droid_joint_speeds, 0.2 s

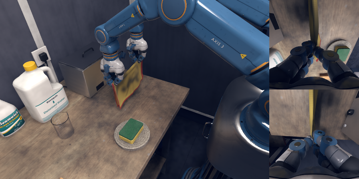R joints -12 61 -10 62 -13 60 13, 612 -101 168, 0 0 -100, 100 2 0, 0, tips 0 -9 117, 17 5 118, -17 4 118. L joints -20 62 -27 66 4 58 5, 603 112 168, 0 0 -100, -100 -2 0, 0, tips 0 7 116, 16 -8 120, -16 -8 120. Torso joints 312. Camera 161 608 647, 44 -64 -63, -85 -53 -5

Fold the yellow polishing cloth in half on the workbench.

[-0.01, -0.04, -0.01, 0.09, -0.01, -0.08, 0.02, 1.00, 0.000, 0.000, 0.000, 0.000, 0.000, 0.000, 0.000, 0.000, 0.000, -0.32, 0.13, -0.65, 0.08, 0.69, -0.02, -0.39, 1.00, 0.000, 0.000, 0.000, 0.000, 0.000, 0.000, 0.000, 0.000, 0.000, 0.000]
